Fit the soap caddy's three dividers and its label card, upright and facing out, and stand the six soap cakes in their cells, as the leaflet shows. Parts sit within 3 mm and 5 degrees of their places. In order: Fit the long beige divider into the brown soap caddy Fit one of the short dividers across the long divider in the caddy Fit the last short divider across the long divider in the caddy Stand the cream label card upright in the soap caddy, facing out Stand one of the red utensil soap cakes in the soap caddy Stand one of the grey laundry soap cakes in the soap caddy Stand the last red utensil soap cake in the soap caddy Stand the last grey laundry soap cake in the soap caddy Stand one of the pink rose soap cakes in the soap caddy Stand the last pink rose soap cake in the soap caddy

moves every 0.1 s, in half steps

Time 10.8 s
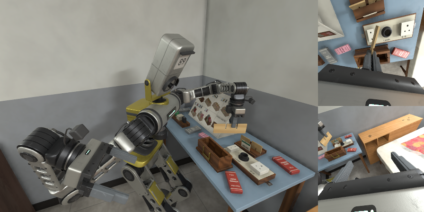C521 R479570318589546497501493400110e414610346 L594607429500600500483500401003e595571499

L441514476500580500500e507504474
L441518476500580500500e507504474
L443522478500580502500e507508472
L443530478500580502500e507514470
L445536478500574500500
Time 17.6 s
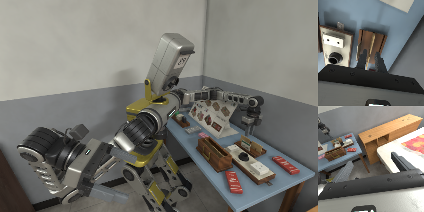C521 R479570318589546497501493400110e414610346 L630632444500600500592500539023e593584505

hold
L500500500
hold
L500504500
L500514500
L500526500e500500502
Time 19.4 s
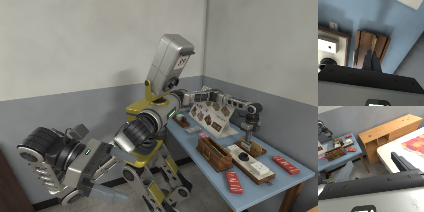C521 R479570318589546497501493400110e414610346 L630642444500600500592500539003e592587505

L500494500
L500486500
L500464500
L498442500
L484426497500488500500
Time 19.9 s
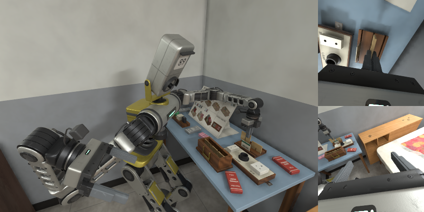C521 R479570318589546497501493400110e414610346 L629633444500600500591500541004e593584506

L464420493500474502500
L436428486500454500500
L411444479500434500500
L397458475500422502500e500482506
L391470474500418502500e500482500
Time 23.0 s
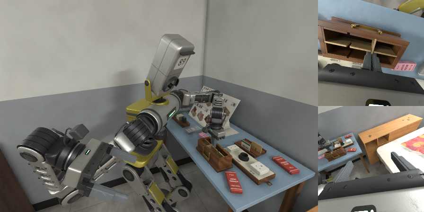C521 R479570318589546497501493400110e414610346 L572640431500600500469500595003e594587499

hold
L500500500
hold
L500500500500498500520
hold
L500500500500500500500
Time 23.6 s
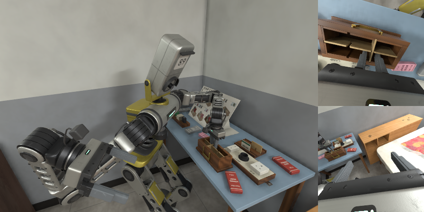C521 R479570318589546497501493400110e414610346 L572640431500600500468500595023e594587499

hold
hold
L500492500
L502484500
L508466500500506500500
L518452499500512500500
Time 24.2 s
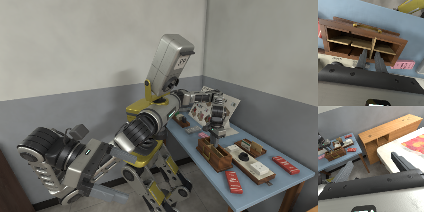C521 R479570318589546497501493400110e414610346 L573636431500600500470500595023e595585499

L548456498500530500500
L582470497500552500500
L608482495500570500500
L620492494500578500500e500490500
L624496494500582500500e504488488
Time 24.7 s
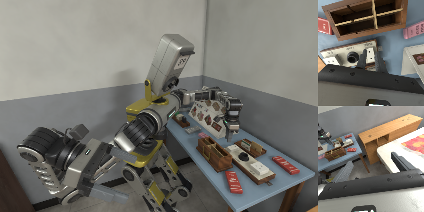C521 R479570318589546497501493400110e414610346 L595629429499600500519500598023e594582501

L624498494500584500500
L626496494500584498500
L626496494498584498500
L614504496500576498500
L598512495500566498500
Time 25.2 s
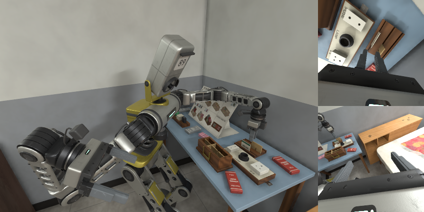C521 R479570318589546497501493400110e414611345 L628628428499600500580501559023e596581492

L566522496500546498500
L534528497500524498500
L512522498
L504510498500502498500
hold
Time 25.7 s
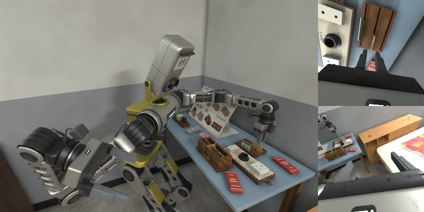C521 R479570318589546497501493400110e414611345 L637633427499600500592501540023e597582487

hold
L500510500
L500522500e500502500
L500534498
L500538498498500498500
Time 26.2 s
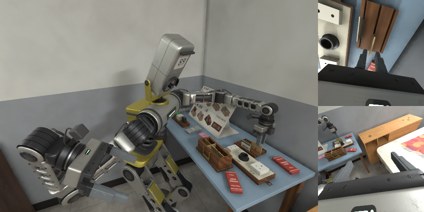C521 R479570318589546497501493400110e414610346 L637637427500600500592500540023e597583486

L498534498
L500520500
L500508500
hold
hold
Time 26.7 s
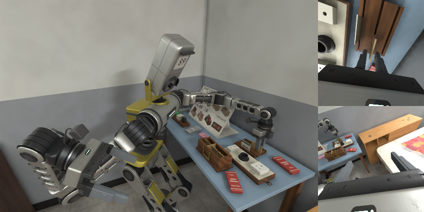C521 R479570318589546497501493400110e414610346 L637642427500600500592500540023e597586487

L500500500500500500477
hold
hold
hold
L500496500
L500488500
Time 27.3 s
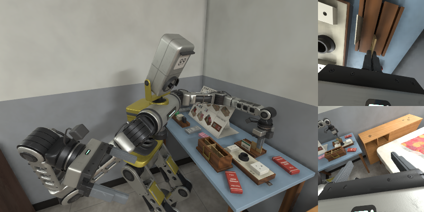C521 R479570318589546497501493400110e414610346 L637642427500600500592500540003e597585487

L500470500
L498448500
L488430498500492500500
L470422495500480500500
L444426490500462500500e499468516
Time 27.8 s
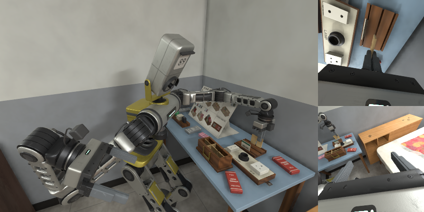C521 R479570318589546497501493400110e414610346 L634627426501600499589500546003e597580488

L414438485500440502500e497474518
L395454483500426502500e497484516
L387468480500420502500e498488510
L383476478500418502500e500490500
L381486478500416502500e500488496
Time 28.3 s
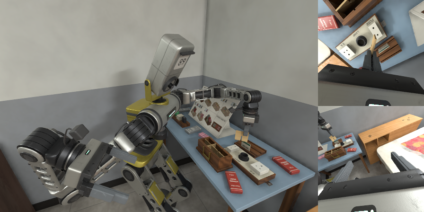C521 R479570318589546497501493400110e414610346 L607615422501600500542500591003e596575492

L381498478498416502500e502494488
L383508480498418504500e503498478
L397518483498428504500
L420532485500446502500
L450534488500466502500
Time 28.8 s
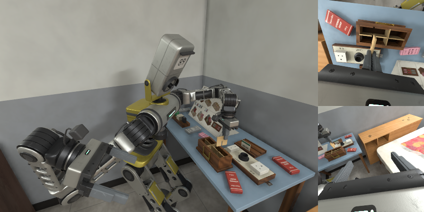C521 R479570318589546497501493400110e414610346 L580618417501600499476501597003e597574487

L476534495500484502500
L492524500
L500510500
hold
hold
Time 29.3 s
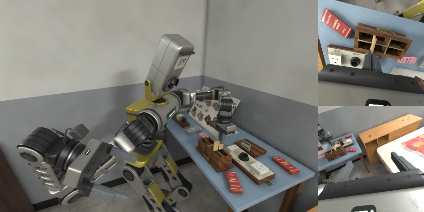C521 R479570318589546497501493400110e414610346 L577623417500600499470501595003e597577486

hold
L500504500500498500504
L500506500502498500500
L500512500502500500500
L500518500
L500526502
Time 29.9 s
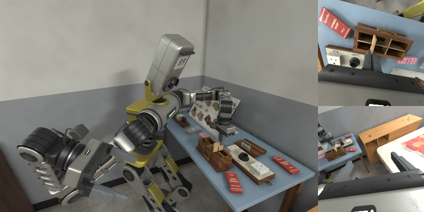C521 R479570318589546497501493400110e414610346 L577626417500600500469500595003e597578485

L502534500
L500540500
L500544500
L500542500
L502536500
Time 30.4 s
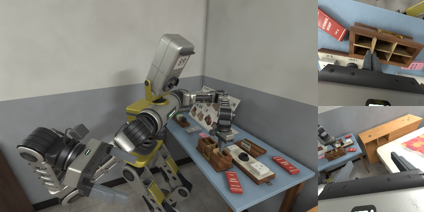C521 R479570318589546497501493400110e414610346 L577636417500600500469500595003e597584486

L500526500
L500514500
L500506500
hold
hold
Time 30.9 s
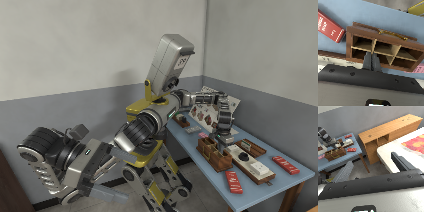C521 R479570318589546497501493400110e414610346 L577640417500600500469500595003e597586486

hold
L500500500500500500520
hold
hold
hold
L500496500
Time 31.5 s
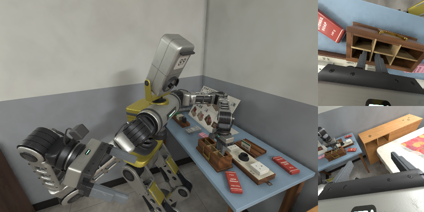C521 R479570318589546497501493400110e414610346 L577640417500600500469500595023e597586486

L500488500
L502472500500504500500
L508454502500508500500
L528452509500524500500
L551462520500546500500
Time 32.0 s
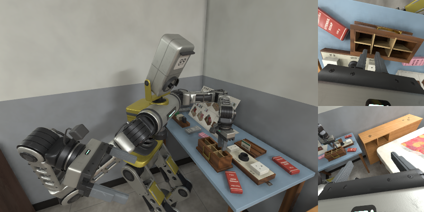C521 R479570318589546497501493400110e414610346 L580632418501600500478500597023e597582487

L571476528500564500500e495478542
L583486533500574500500e493484542
L587490533500582500500
L589492533500584500500
L591492535502584500500
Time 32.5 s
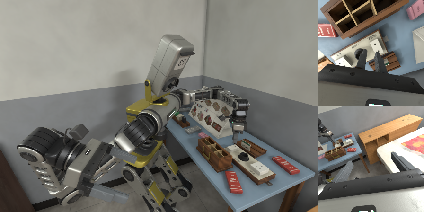C521 R479570318589546497501493400110e414610345 L601627426500600499544501590023e595579498

L591492533502584498500
L585498531500580498500
L573506528500570498500
L553516522500550500500
L530524511500528500500
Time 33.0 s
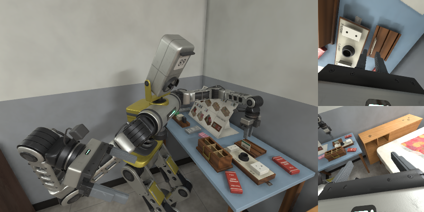C521 R479570318589546497501493400110e414610345 L622628433500600500589500545023e595580500

L512524504500512498500
L502512500500504498500e500498500
Le500490502
hold
hold
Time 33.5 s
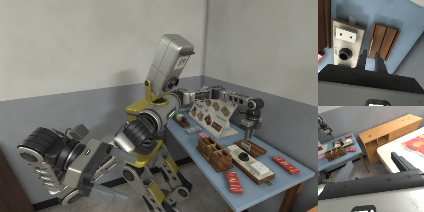C521 R479570318589546497501493400110e414611345 L623631434500600500592500540023e595580500

hold
L500510500
L500524500
L500536500
L500540498
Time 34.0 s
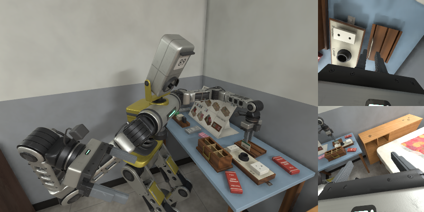C521 R479570318589546497501493400110e414610345 L623635434500600500592500540023e595581500

L500534500
L500522500
hold
hold
hold
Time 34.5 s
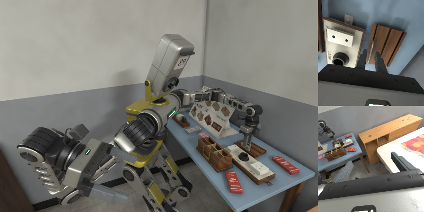C521 R479570318589546497501493400110e414610345 L623640434500600500592500540023e594584500

L500500500500500500477
hold
hold
hold
L500496500
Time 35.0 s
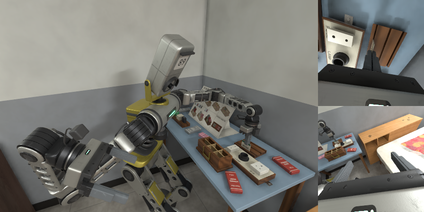C521 R479570318589546497501493400110e414610345 L623640434500600500592500540001e594584500

L500490500
L500472500
L500448500
L488434496
L468430493500502500500
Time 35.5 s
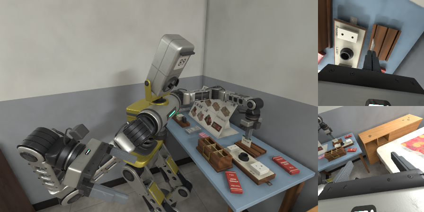C521 R479570318589546497501493400110e414610345 L621629433500600500592500540001e595580500

L438444486500504500500
L409462479500504500500
L389478474500504500500e500484498
L383484474500506500500e502484490
L381484474500506502500e507492478
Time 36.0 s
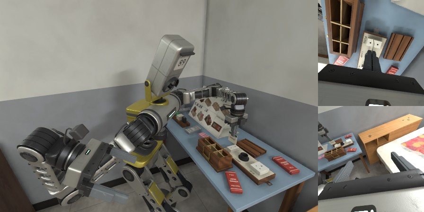C521 R479570318589546497501493400110e414611345 L595620428501600500593499536001e595576500

L379486472500506502500e509490460
L379486472500506502500
L381488472500506502500
L397494477500504500500
L419508481500504500500
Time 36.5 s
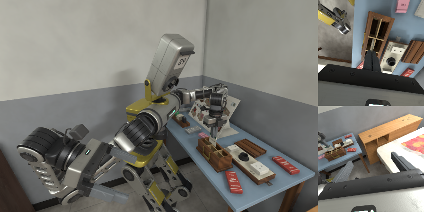C521 R479570318589546497501493400110e414610346 L565617421502600500595498531001e597572487

L448520488
L476526493
L492520498
L500510500500500502500
L500502500
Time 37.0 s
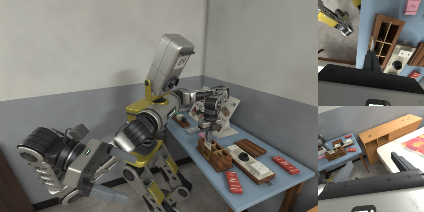C521 R479570318589546497501493400110e414610346 L561622420501600500595499530001e598574482

hold
hold
L498502498
L498506496500500502500
L500510498
L502512500
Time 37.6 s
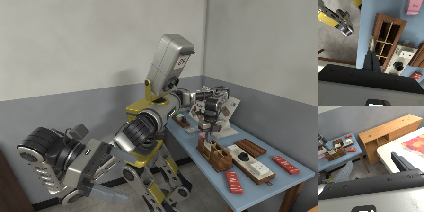C521 R479570318589546497501493400110e414610346 L560623420500600500595500531001e598575481

L502512502
L502516500
L500524500
L500534500
L498538500
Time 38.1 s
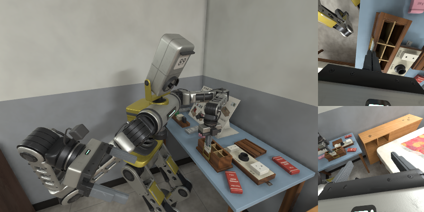C521 R479570318589546497501493400110e414610346 L560630420500600500595500530001e598579482

L498536500
L500528500
L500518500
L500508500
hold
hold
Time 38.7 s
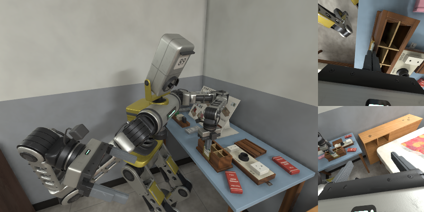C521 R479570318589546497501493400110e414610346 L560635420500600500595500530001e597582482

L500502500500498500540
L500502500500498500540
L500502500500500500540
L500500500500500500530
hold
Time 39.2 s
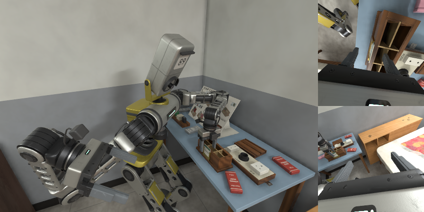C521 R479570318589546497501493400110e414610346 L560635420500600500595500531069e597583482

hold
L500494500
L500486500
L502468500
L506444500
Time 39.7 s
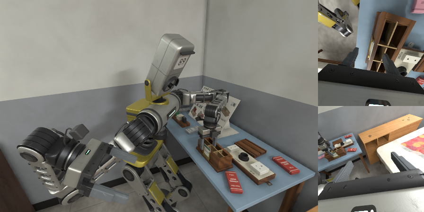C521 R479570318589546497501493400110e414610346 L561630420500600500595500531069e598581482

L520422501
L538406499e497444518
L554400500
L566400500
L578406500e489446522
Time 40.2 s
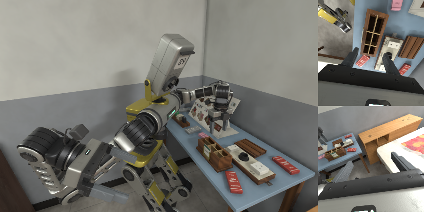C521 R479570318589546497501493400110e414610346 L574605420499600500595501531069e597568486

L586412501e483430523
L594422501e479428519
L604434499498500498500e484450507
L612454498494502498500e494482500
L618478498490504496500e500502500
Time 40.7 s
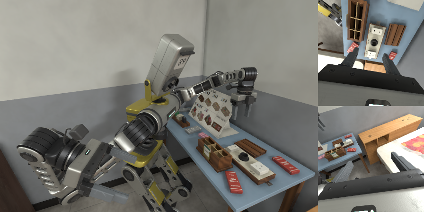C521 R479570318589546497501493400110e414610346 L601587419500600497595501530069e593554490

L620506496484504493500e506520504
L620532494476506491500e510534510
L614554494474506491500e509542516
L606570493474506491500e509554516
L596582493476506491500e510564512
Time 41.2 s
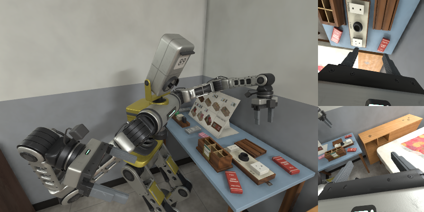C521 R479570318589546497501493400110e414610346 L631598418504597476597502524069e595563492

L588592493478506491500e508560506
L580600495480504493500
L574606494482504493500
L564606494484504493500
L550606496486504496500
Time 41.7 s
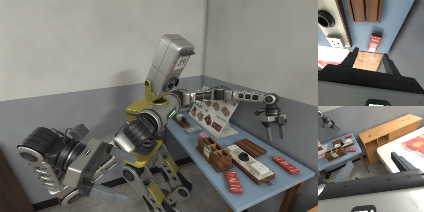C521 R479570318589546497501493400110e414610345 L651624417508591460598501520069e597578491

L534592497490502496500
L518570497
L506542496
L500520498
hold
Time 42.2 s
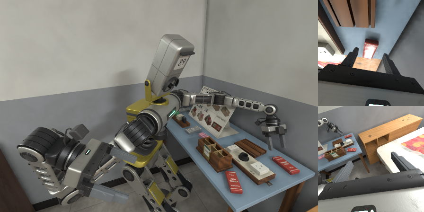C521 R479570318589546497501493400110e414610345 L654637416509590457598500519069e597587489

hold
hold
L500512498
L502526494e500506490
L502542490e501514484
